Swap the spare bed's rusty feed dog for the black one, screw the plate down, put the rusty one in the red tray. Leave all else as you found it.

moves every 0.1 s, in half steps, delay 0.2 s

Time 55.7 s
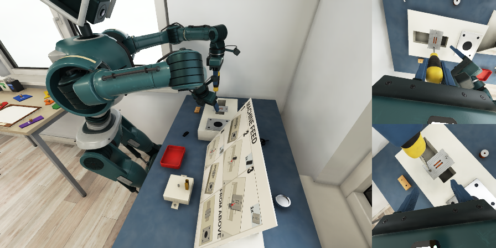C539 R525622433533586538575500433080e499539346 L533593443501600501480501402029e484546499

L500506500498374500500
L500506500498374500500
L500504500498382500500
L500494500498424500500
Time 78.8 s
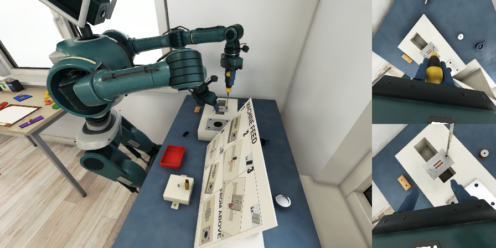C539 R525622433533586538575500433080e498539347 L548593439500600501544501410029e488549483

L502502500500384498500e500498502
L502494498500424498500
L502486498500478498500
L502484498498544498500
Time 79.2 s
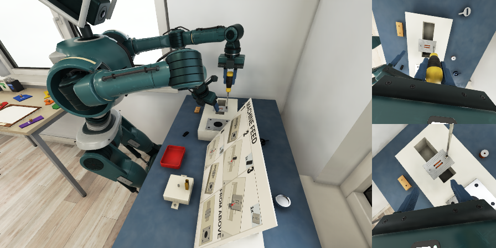C539 R525622433533586538575500433080e498539347 L548593440500600501597500475029e488549483

L500490500500594498500
L500498500500618500500
L500500500500624502500e498494498
L500500498500624502500e500492496
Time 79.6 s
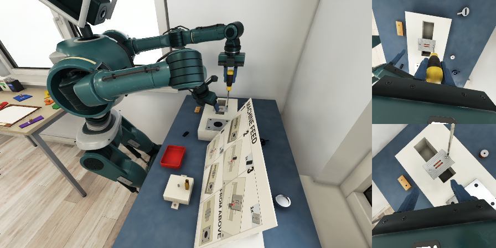C539 R525622433533586538575501433080e498539347 L548591439501600500590499457029e488548483

L500498498500624500500e500494498
L500500498500624500500e498498500
L500500498500624500500
L500498498500624500500
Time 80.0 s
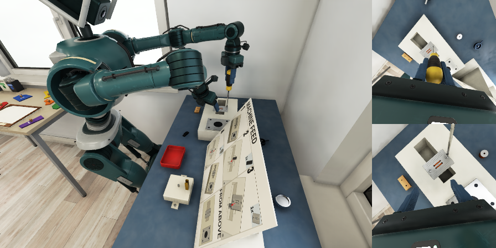C539 R526622433533586538575500433080e498539347 L548591439500600500524500403029e488547483

L498500498500624500500
L498500500500624500500e500498502
L498500502500624500500e498494504
L498500502500626500500e498496504
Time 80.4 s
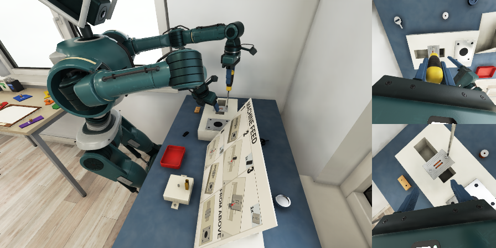C539 R525622433533586538575501433080e498539347 L548591439500600499440499420029e488548482

L498500500500624500500e498500502
L498498500500624500500e498498502
L498500502500624500500e500500502
L500500502500624500500e500500502
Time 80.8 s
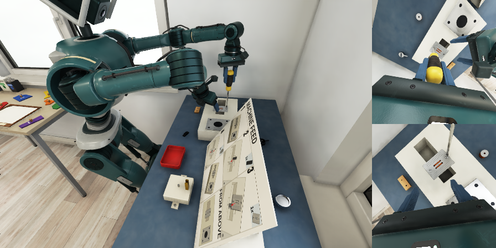C539 R526622433533586538575500433080e498539347 L548591439499600500400499497029e488547483

L500500502500624500500e498498504
L500500502500626498500e498500502
L500498502500624500500e498500502
L500498502500624500500
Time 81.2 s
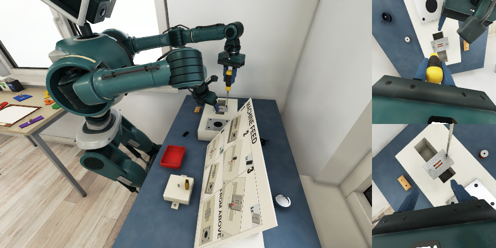C539 R525622433533586538575500433080e499538347 L548591439499600500434499575029e488547483

L502496500500616500500
L500504500500576500500
L502500500500530500500
hold
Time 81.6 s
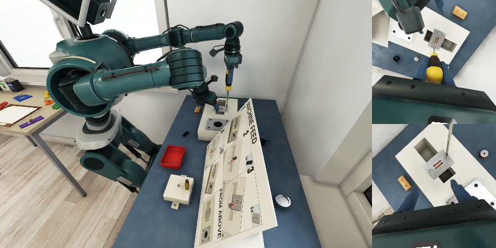C539 R525622433533586538575500433080e498539347 L547591439500600501515499599029e488547484

L500498500500500500500
L500500500
L498510500
L498520500500492500500
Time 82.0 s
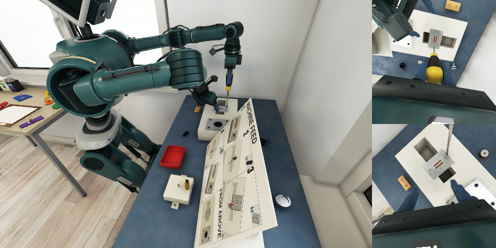C539 R525622433533586538575501433080e498539347 L548591439500600501528499596029e488547483

L498518500500452500500e500504504
L500508500500406500500e498498502
L500506498500380500500
L500506498500374500500
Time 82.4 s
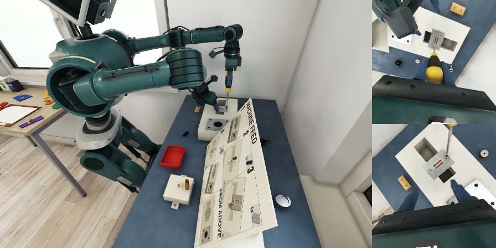C539 R525622433533586538575500433080e498539347 L547593439500600500507500600029e488548484

L500506498500374500500
L500506498498376500500e502502500
L502506498498376500500
L502506498498374500500
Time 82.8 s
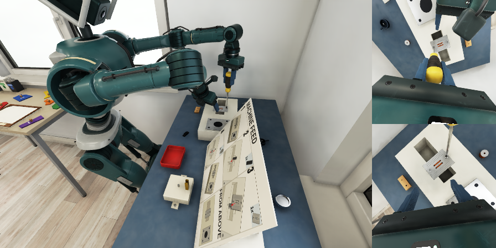C539 R525622433533586538575500433080e498539347 L547593439500600501427500569029e488549484

L502506498498374500500e500502500
L502506498498374500500
L502506498498374500500
L502506498498374500500
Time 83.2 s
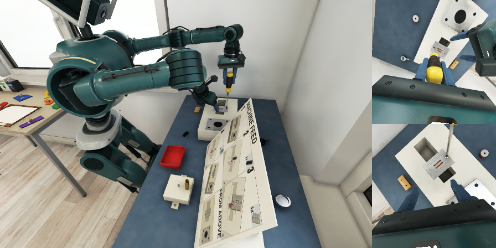C539 R525622433533586538575500433080e498539347 L548593439500600500401500487029e488549483

L502506498498374500500e500502502
L502506498498374500500e500500502
L502506498498374500500e500502502
L502506498500376498500e500506502
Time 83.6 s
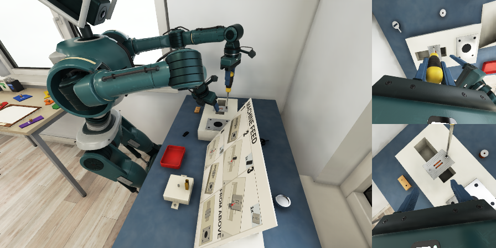C539 R525622433533586538575500433080e498539347 L548593439500600500448500415029e488549483

L502506498500376498500e500506502
L502506500498374498500e500504504
L502506500498374498500e500502504
L502506500498374498500
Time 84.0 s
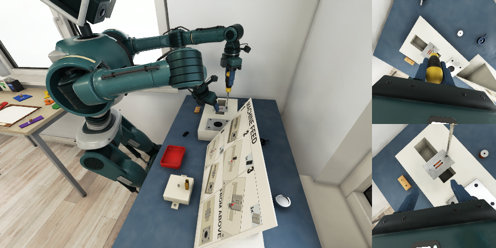C539 R525622433533586538575500433080e499538347 L548593439500600501533501406029e488549483

L502506500498374498500
L502504500498382498500
L502496500498424500500
L502488498500476500500
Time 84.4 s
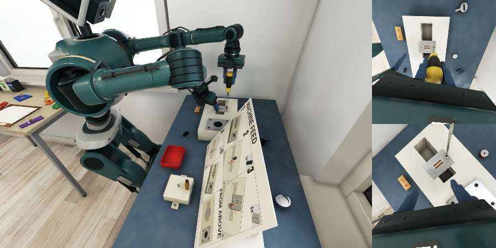C539 R525622433533586538575500433080e499538347 L548593439500600501594500466029e488549483

L500486498500542498500
L500490498500594498500e498490502
L500498500500620500500e500492500
L500500500500624500500e500496500
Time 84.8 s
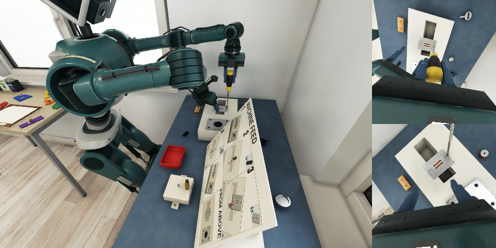C539 R525622433533586538575501433080e499538347 L548591439501600500594499467029e488549483

L500500498500624500500e500498500
L500500500500624500500e500498500
L500498498500624502500e502496496
L498500500500624500500e500500498
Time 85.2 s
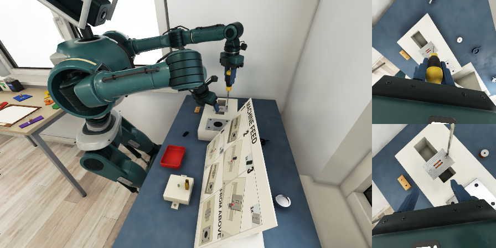C539 R525622433533586538574501433080e498539347 L548591439501600500534500406029e488548483

L498502498500624500500
L498502500500624500500
L500494500500624500500e498494500
L498500500500624500500e498494502
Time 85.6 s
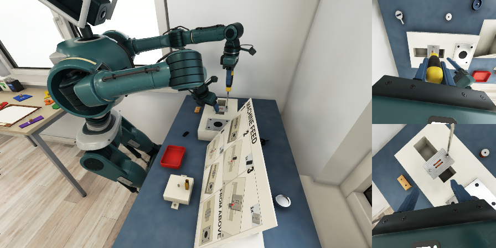C539 R525622433533586538574501433080e498539347 L548592439500600499449499414029e488548483

L498500500500624500500e500496502
L498500500500624500500e500498502
L500500502500626498500e502498502
L500500502500624498500e500498502
